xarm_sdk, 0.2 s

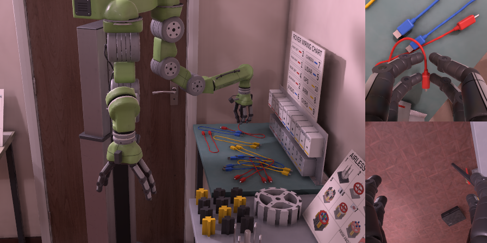R 296 -617 265, 0 0 -100, 100 7 0, 126, tips 18 -74 147, 18 74 147, -18 74 147, -18 -74 147. L 353 542 62, 0 1 -100, -76 65 0, 6, tips 18 11 147, 18 -11 146, -18 -12 147, -18 13 147. Base. Camera 847 -1629 918, -33 87 -37, 93 36 1
right.set_servo_cartesian([296.5, -616.9, 265.1, -179.9, -0.1, 94.0])
right.set_gripper_position(850)
right.move_thumb(18.4, -73.8, 146.7)
right.move_index(18.4, 73.7, 146.7)
right.move_middle(-18.4, 73.7, 146.7)
right.move_ring(-18.4, -73.7, 146.7)
left.set_servo_cartesian([353.3, 541.6, 61.8, 179.8, 0.5, -130.5])
left.set_gripper_position(43)
left.move_thumb(18.4, 11.3, 146.8)
left.move_index(18.4, -11.1, 146.3)
left.move_middle(-18.4, -12.4, 147.0)
left.move_ring(-18.4, 12.7, 147.0)
base.move(0.0, 0.0, 0.0)

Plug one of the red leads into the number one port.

right.set_servo_cartesian([296.7, -616.9, 265.1, -180.0, -0.1, 94.0])
left.set_servo_cartesian([370.5, 544.5, 58.7, 179.7, 0.5, -139.4])
left.move_thumb(18.4, 11.2, 146.4)
left.move_index(18.4, -11.4, 146.4)
left.move_middle(-18.4, 0.7, 141.0)
left.move_ring(-18.4, -1.2, 140.9)
base.move(0.1, 0.1, 0.0)
